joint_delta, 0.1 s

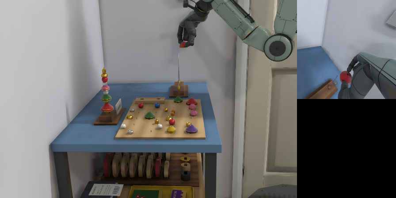R joints 13 4 130 -18 -99 37, 528 -144 953, 14 10 -98, 57 -82 0, 22, tips 23 27 129, 23 83 131, 8 54 76, -13 51 68. Torso joints 655. Base. Camera 276 1308 1155, 27 -92 -29, -96 -27 -4

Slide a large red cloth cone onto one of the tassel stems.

R496503496497501503485t500504499i501495498m500500500r500500500 B500500500
